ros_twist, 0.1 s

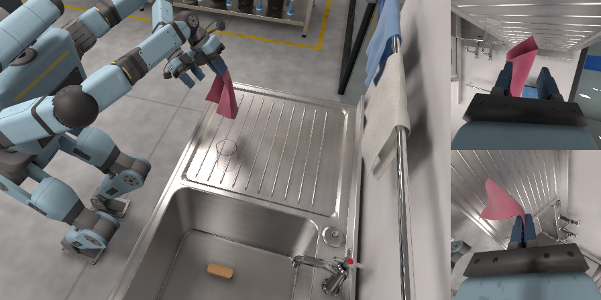R 677 170 1195, 61 0 -79, 78 -17 60, 2. L 553 247 1068, 78 -29 -56, 34 94 0, 46. Camera 944 -663 1831, -19 62 -76, 96 29 0

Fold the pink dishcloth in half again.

right_twist: {linear: {x: 0.000, y: 0.000, z: 0.000}, angular: {x: 0.00, y: 0.00, z: 0.00}}
right_gripper: {position: 0.000}
left_twist: {linear: {x: 0.000, y: 0.000, z: 0.000}, angular: {x: 0.00, y: 0.00, z: 0.00}}
left_gripper: {position: 0.046}
